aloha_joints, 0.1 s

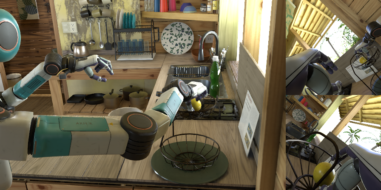R joints 74 22 -71 60 37 -29 36, 795 -63 283, 50 17 -85, 80 27 53, 66, tips 15 6 122, 24 87 123, 6 87 123, -9 30 73, -18 31 65. L joints 28 53 -12 128 46 -49 18, 537 195 397, 64 -25 -73, -63 36 -68, 27, tips 15 -27 122, 24 -69 123, 6 -69 123, -9 -31 78, -19 -32 70. Torso joints 565. Camera -30 -884 757, 53 77 -35, 81 -58 -6
[0.489, 0.917, -0.208, 2.234, 0.800, -0.850, 0.321, 0.29, 0.015, -0.027, 0.122, 0.024, -0.069, 0.123, 0.006, -0.069, 0.123, -0.009, -0.031, 0.078, -0.019, -0.032, 0.070, 1.294, 0.378, -1.240, 1.042, 0.648, -0.502, 0.631, 0.70, 0.015, 0.006, 0.122, 0.024, 0.087, 0.123, 0.006, 0.087, 0.123, -0.009, 0.030, 0.073, -0.018, 0.031, 0.065, 0.565]

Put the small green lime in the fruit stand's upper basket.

[0.396, 0.872, -0.175, 2.260, 0.685, -0.856, 0.390, 0.44, 0.015, -0.018, 0.122, 0.024, -0.077, 0.123, 0.006, -0.077, 0.123, -0.009, -0.031, 0.077, -0.018, -0.032, 0.070, 1.325, 0.395, -1.248, 1.072, 0.676, -0.532, 0.630, 0.68, 0.015, 0.008, 0.122, 0.024, 0.087, 0.123, 0.006, 0.087, 0.123, -0.008, 0.030, 0.076, -0.018, 0.032, 0.067, 0.564]
